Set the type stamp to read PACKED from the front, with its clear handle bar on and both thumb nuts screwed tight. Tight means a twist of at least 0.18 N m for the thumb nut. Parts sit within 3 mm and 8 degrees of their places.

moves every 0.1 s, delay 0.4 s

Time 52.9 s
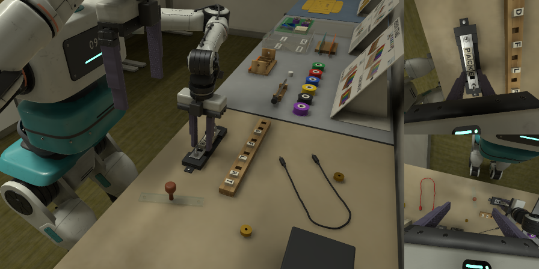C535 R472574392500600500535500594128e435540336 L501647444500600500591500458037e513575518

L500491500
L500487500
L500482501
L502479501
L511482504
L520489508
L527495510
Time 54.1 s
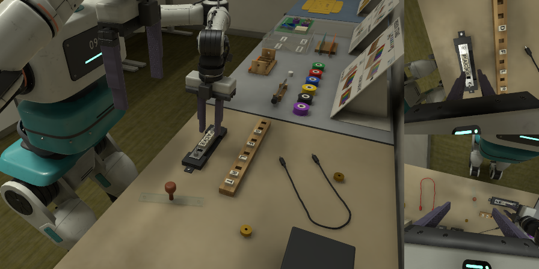C535 R472574392500600500535500594128e435540336 L509635447500600500591500458037e512570522

L528501511
L528502510
L528503510
L529502510
L528504510
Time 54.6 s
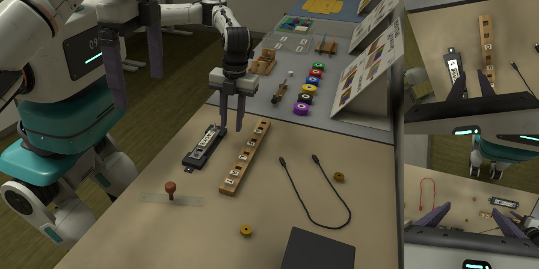C535 R472574392500600500535500594128e435540336 L525636453500600500591500459037e511570527

L525508509
L516514506
L507518502
L502518500
L500515499
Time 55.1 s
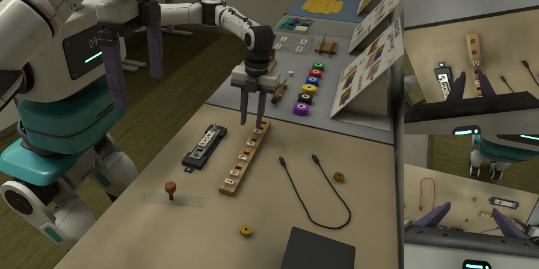C535 R472574392500600500535500594128e435540336 L539637459500600500591500459037e511571528

L500510499
L500505499
L501502500
Le500497501
L500500500
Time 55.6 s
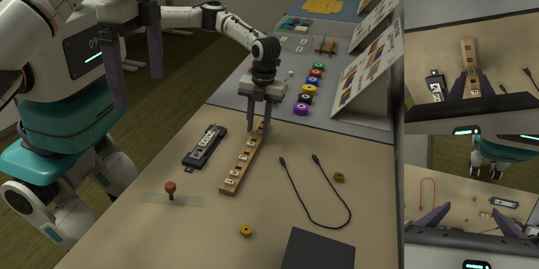C535 R472574392500600500535500594128e435540336 L545646461500600500591500459037e511575527

hold
hold
hold
L500500501499501500500
L501500502499501500496
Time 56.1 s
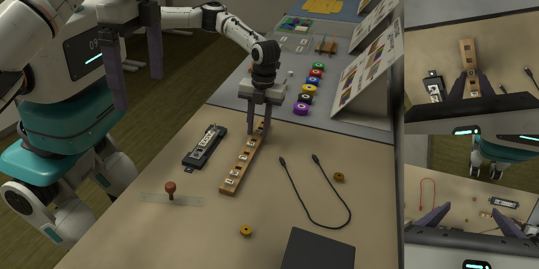C535 R472574392500600500535500594128e435540336 L545647461501600500591499459037e511575527

L501500502500501500500
hold
hold
hold
L500500500500500500496
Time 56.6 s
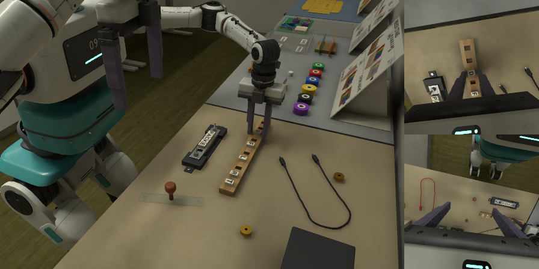C535 R472574392500600500535500594128e435540336 L545647461501600499591499458037e511574528

hold
L500500500500500500496
hold
L500500500500500500496
hold
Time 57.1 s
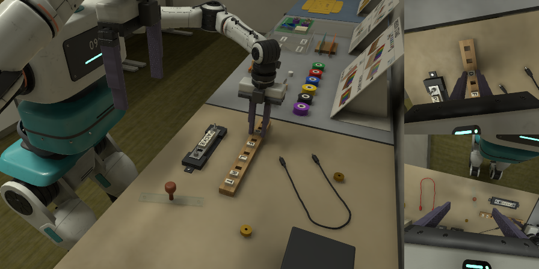C535 R472574392500600500535500594128e435540336 L545647461501600500591499458029e511574528

L500500500500500500496
hold
L500500500500500500496
hold
hold
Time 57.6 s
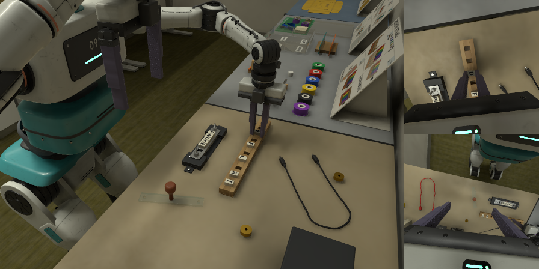C535 R472574392500600500535500594128e435540336 L545647461501600500591499458022e511574528

L500498500
L500496500
L500493501
L500489501
L500484500
L498482499
L492483497
L486486494
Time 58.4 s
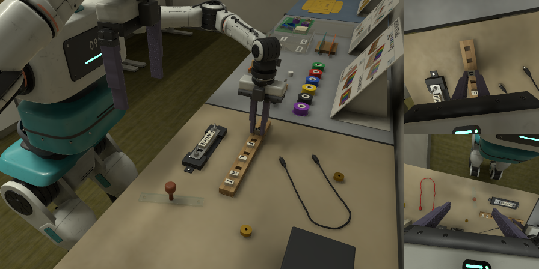C535 R472574392500600500535500594128e435540336 L545645461501600499591499458022e511574528

L480492491
L476497489
L474500489e502497496
L474501489501499501500
L475501489
